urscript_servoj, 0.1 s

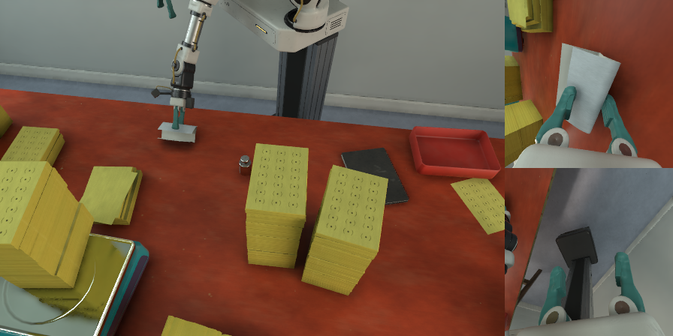R joints -7 6 -16 136 3 38 -11, 339 -223 1036, 0 0 -100, 0 -100 0, 72. L joints -62 85 -38 89 -20 16 28, 502 68 804, 51 46 -72, -54 -49 -69, 37. Torso joints 741. Camera 796 901 1693, -35 -48 -80, -80 60 -1
servoj([-0.1237, 0.1057, -0.2820, 2.3795, 0.0448, 0.6600, -0.1923]) # right
rq_move(0) # right
servoj([-1.0886, 1.4818, -0.6555, 1.5463, -0.3578, 0.2821, 0.4962]) # left
rq_move(126) # left
set_torso([0.741])

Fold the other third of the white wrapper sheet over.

servoj([-0.1247, 0.1055, -0.2815, 2.3790, 0.0440, 0.6604, -0.1903]) # right
servoj([-0.8530, 1.2497, -0.4759, 1.6125, -0.4065, 0.2585, 0.2701]) # left
rq_move(86) # left
